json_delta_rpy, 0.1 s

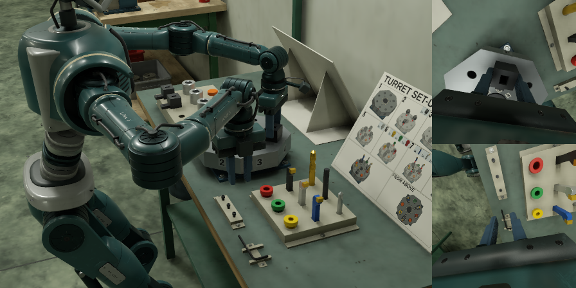R 327 -339 151, 0 0 -100, 100 -1 0, 26. L 532 -82 112, 0 0 -100, -71 -70 0, 44. Base. Camera -49 -1307 798, 28 84 -47, 94 -34 -4

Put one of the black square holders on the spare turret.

{"left": {"position": {"x": 0.0, "y": 0.0, "z": -0.4}, "grip": 0.30}}
